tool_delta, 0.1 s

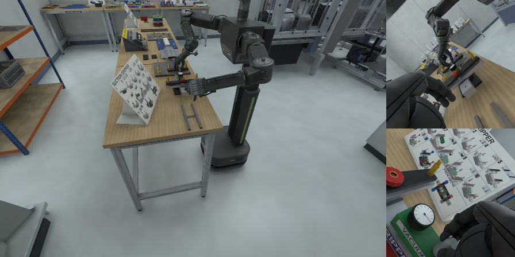R -87 576 1272, -5 100 1, -88 -4 -48, 9, tips 13 29 104, 21 49 105, 5 53 104, -9 36 47, -18 35 42. L 11 525 848, -8 94 33, 23 34 -91, 52, tips 13 -7 105, 20 -71 106, 6 -72 105, -9 -34 55, -18 -33 50. Base. Camera 1595, 1 67 74, 100 -2 0

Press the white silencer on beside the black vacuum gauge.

R500499503500500500491t502518493i498492497m500490496r500500500l500500500 L500500500500500500501t500500500i500500500m500500500r500500500l500500500 B500500500
